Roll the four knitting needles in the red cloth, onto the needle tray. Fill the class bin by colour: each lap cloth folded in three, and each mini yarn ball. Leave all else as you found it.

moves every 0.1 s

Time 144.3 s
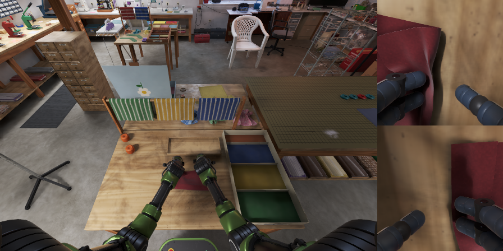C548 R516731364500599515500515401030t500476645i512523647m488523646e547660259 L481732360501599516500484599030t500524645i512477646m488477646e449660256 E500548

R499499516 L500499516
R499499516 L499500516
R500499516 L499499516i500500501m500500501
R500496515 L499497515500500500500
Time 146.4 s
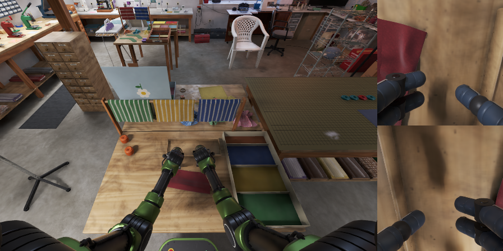C548 R516725372500599510500510401030t500476645i512523647m488523646e544657268 L481725368501599511500489599030t500524645i512477646m488477646e452658264 E500548

R497499483 L497499483 B513497499
R497499481 L496499481 B514498499
R496500480 L496499481 B515498500
R495499481 L495500480 B515497500
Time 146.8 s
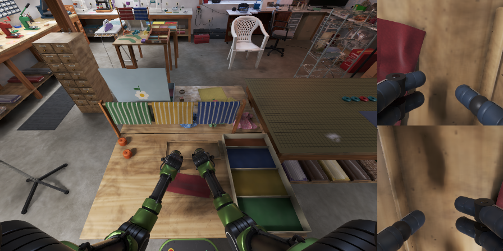C548 R514725366500599511500511401030t500476645i512523647m488523646e545659263 L479725363501599511500489599030t500524645i512477646m488477646e449660258 E500548

R495499480 L496500480 B515497500
R496500480 L496499479 B515497500
R497500479500499500500 L497499479 B515497499
R497499481 L496499481 B514497499
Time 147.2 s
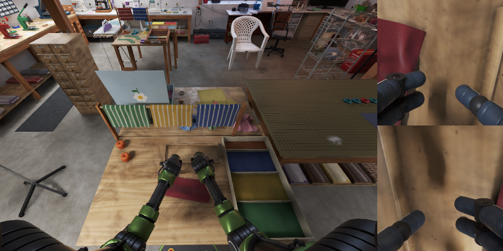C548 R513725360500599510500510401030t500476645i512523647m488523646e547660257 L478725356501599511500489599030t500524645i512477646m488477646e447661252 E500548

R497499482 L497500482 B512498500
R496499484 L497499484 B511498500
R497500486 L497500485 B510498500
R497499489 L498499489 B508498500
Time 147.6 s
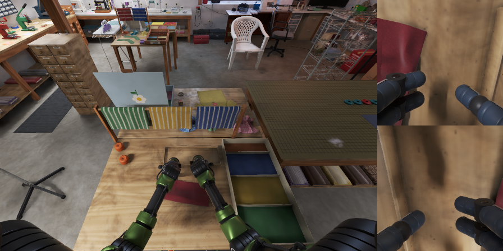C548 R512725355500599511501511401030t500476645i512523647m488523646e548661253 L477725351501599511500489599030t500524645i512477646m488477646e446661247 E500548

R499500491 L498500491 B505499500
B503499500
R499499496
hold
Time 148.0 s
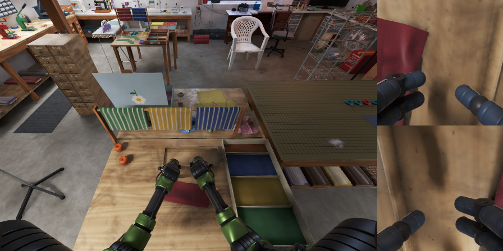C548 R512725353500599510501510401030t500476645i512523647m488523646e549661252 L477725349501599511500489599030t500524645i512477646m488477646e445661246 E500548

hold
hold
hold
R500499499 L500499499
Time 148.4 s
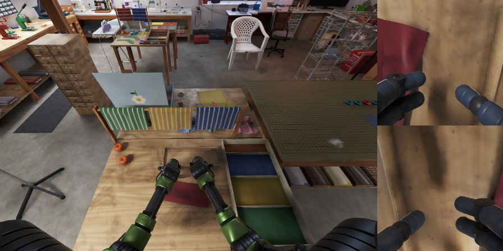C548 R511725353500599510501510401030t500476645i512523647m488523646e549661252 L477725349501599511500489599030t500524645i512477646m488477646e445661246 E500548

Re500505500 L500498499e500505500
Re500511499 Le500511499
R500499499e500517499 Le500516499
Re500520500 Le500520499
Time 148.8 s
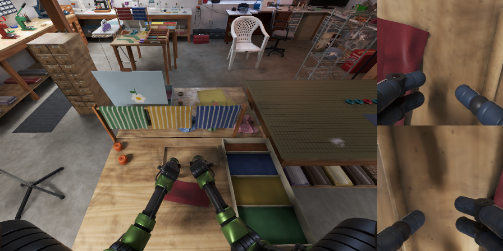C548 R511721353500599511501511401030t500476645i512523647m488523646e549660252 L477722350501599511500489599030t500524645i512477646m488477646e445661246 E500548

Re500522500 Le500522500
Re500523500 Le500523500
Re500523500 Le500523501
Re500520501 L500500499e500521501
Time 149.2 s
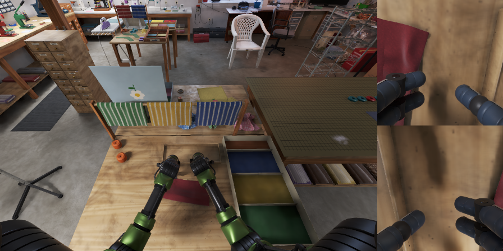C548 R511714353500599511501511401030t500476645i512523647m488523646e549660252 L477714349501599511500489599030t500524645i512477646m488477646e445660245 E500548

R500500499e499517501 Le501517501
Re499511501
hold
hold
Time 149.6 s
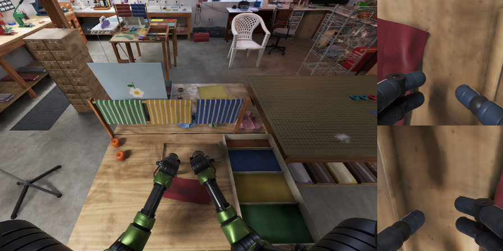C548 R511710353500599510501510401030t500476645i512523647m488523646e549661252 L477710349501599511500489599030t500524645i512477646m488477646e445661245 E500548

hold
R500499498t500499500i500501500m500501500 L500499498t500501500i500498500m500498500
R500496494t500490500i500510500m500510500 L500496493t500510500i500490500m500490500
R501492487t500482500i500518500m500518500 L501492487t500518500i500482500m500482500
R500489476499501500500t500478500i500522500m500522500 L501489479499501500500t500522500i500478500m500478500
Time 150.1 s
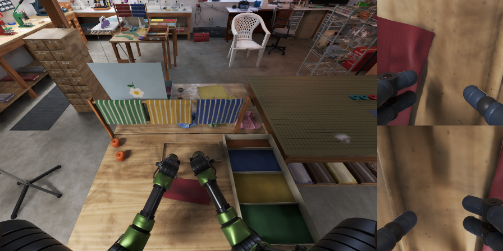C548 R511709351500599510501510401053t500464645i512534647m488534647e550661250 L477709347501599511500489599054t500536646i512466647m488466647e444661244 E500548

R500489466498503500500 L501489473498503500500m500484500
R500492461497504500500 L501492469497504500500
R501496458496505500500 L502495469496505501500
R500499458495506500500 L502498470495506501500
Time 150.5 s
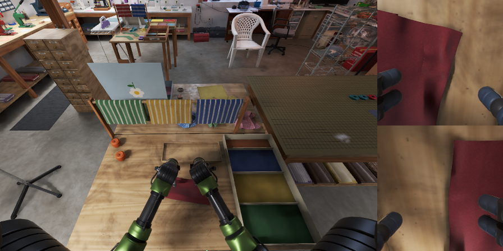C548 R512706338500600507496507400077t500452645i512546647m488546646e553661243 L477706337501600507504492600078t500548645i512453646m488454646e441661238 E500548

R500499458495507500500 L502498471495506501500
R499499458495507500500 L501500471495506500500
R499500457495506500500 L501500470496506500500
R499504457496505500500 L500504469496505500500
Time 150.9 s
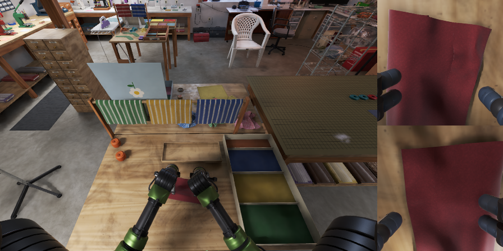C548 R511706324500600502488502401077t500452645i512547647m488546646e558661236 L478706328500600502512498599078t500548645i512453646m488453646e439661232 E500548

R498508459498505500500 L499507468497505500500
R498510466499504500500 L499510472
R498509474 L498510477499503500500
R499506484 L499507486
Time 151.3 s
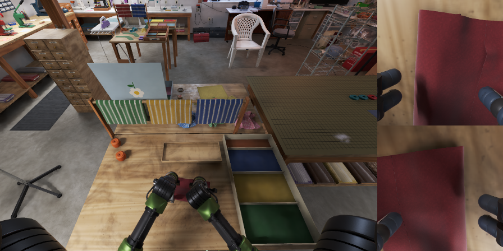C548 R511709313501600501484501401077t500452645i512547647m488546646e564660231 L477710319500600500516500599078t500548645i512453646m488453646e435660226 E500548

R499503492499501500500
hold
hold
hold
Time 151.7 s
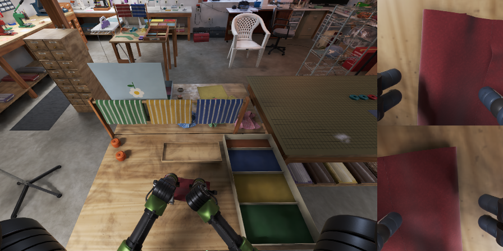C548 R510710312500600500483500401077t500452645i512547647m488546646e565660230 L477710318501600500516500599078t500548645i512453646m488453646e434659224 E500548

R501502500t500505500i500496500m500496500 L500501499t500496500i500505500m500504500
R501503500i500495500m500495500 L500502499t500495500m500505500
R501506500t500505500m500495500 L500505499t500495500i500505500m500505500
R500507500499500500500t500505500i500495500m500495500 L500507500t500495500i500505500m500505500
